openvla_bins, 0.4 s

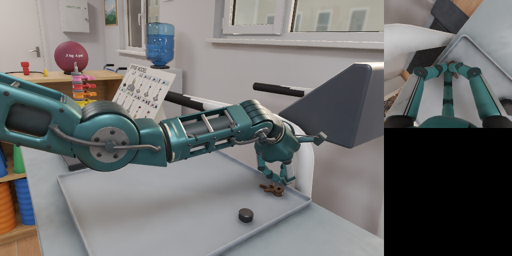R 225 123 665, 29 77 57, -66 59 -47, 4, tips 0 -11 153, 9 5 153, -9 5 153. Base. Camera 1231, 4 -95 -31

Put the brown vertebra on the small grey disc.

128 136 130 128 128 128 7 128 128 128 128 128 128 128 128 128 128 128 128
